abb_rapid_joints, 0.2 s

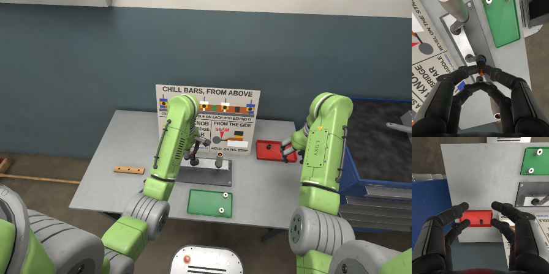R joints 13 -24 91 43 124 143 20, 473 -287 1024, 0 0 -100, -1 100 0, 40, tips 18 -28 147, 18 28 147, -18 28 146, -18 -28 146. L joints -13 -4 46 77 104 165 94, 484 106 980, 0 0 -100, -92 40 0, 6, tips 19 12 145, 18 -9 145, -18 -4 145, -18 5 145. Torso joints 803. Base. Head 5 55. Camera 106 7 1638, 57 5 -82, 9 -100 0
T_ROB_R: MoveAbsJ [13.0,-23.6,90.9,43.4,124.0,142.8,20.4], vmax, fine, tool0;
T_ROB_R: g_MoveTo 40.1;
T_ROB_R: Set_thumb [18.4,-28.2,146.7];
T_ROB_R: Set_index [18.4,27.9,146.6];
T_ROB_R: Set_middle [-18.4,27.7,146.3];
T_ROB_R: Set_ring [-18.4,-28.4,146.2];
T_ROB_L: MoveAbsJ [-13.1,-4.1,45.7,76.9,104.5,165.0,94.0], vmax, fine, tool0;
T_ROB_L: g_MoveTo 5.6;
T_ROB_L: Set_thumb [18.9,12.2,145.0];
T_ROB_L: Set_index [18.4,-9.4,144.5];
T_ROB_L: Set_middle [-18.4,-4.0,145.4];
T_ROB_L: Set_ring [-18.4,5.0,145.5];
Set_torso [802.5];
Set_base [0.0,0.0,0.0];
Set_head [4.9,54.9];

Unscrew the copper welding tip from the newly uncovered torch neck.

T_ROB_R: MoveAbsJ [13.0,-23.7,90.9,43.5,124.0,142.8,20.4], vmax, fine, tool0;
T_ROB_R: Set_thumb [18.4,-28.3,146.7];
T_ROB_R: Set_index [18.4,28.0,146.5];
T_ROB_R: Set_middle [-18.4,27.8,146.2];
T_ROB_R: Set_ring [-18.4,-28.5,146.2];
T_ROB_L: MoveAbsJ [-12.8,-5.0,46.2,77.4,104.7,165.3,103.7], vmax, fine, tool0;
T_ROB_L: g_MoveTo 0.0;
T_ROB_L: Set_thumb [18.2,-18.7,125.6];
T_ROB_L: Set_index [17.4,29.3,117.2];
T_ROB_L: Set_middle [-18.4,38.3,110.0];
T_ROB_L: Set_ring [-18.4,-36.7,110.9];
Set_base [0.1,0.0,0.0];
Set_head [5.0,54.9];
